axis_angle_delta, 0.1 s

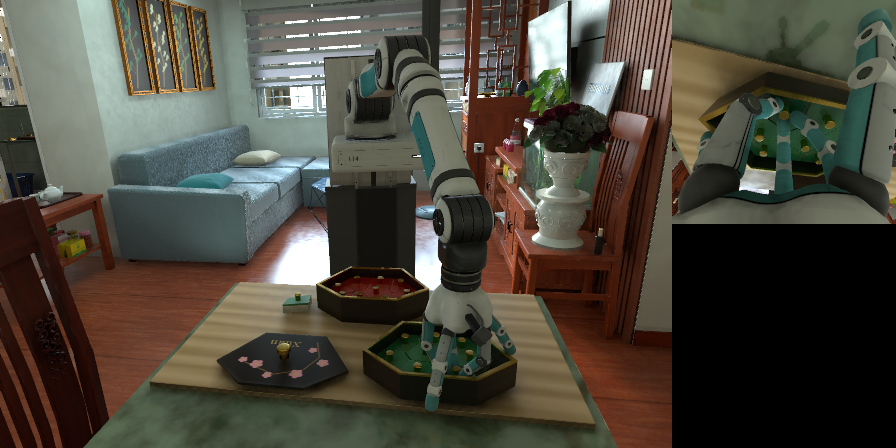R 735 106 59, 0 0 -100, -76 -65 0, 14, tips 0 -15 147, 102 -33 138, 9 12 146, -9 12 147, -101 -33 138. Base. Camera 1360 -49 514, -95 -5 -31, -3 100 -5

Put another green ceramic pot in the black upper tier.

position: 0.0 0.0 0.2; gripper: 1.8; thumb: 0.0 -0.3 0.0; index: 0.0 0.0 0.0; middle: 0.2 0.3 0.0; ring: -0.2 0.2 0.0; little: 0.0 0.0 0.0
base: 0.0 0.0 0.0
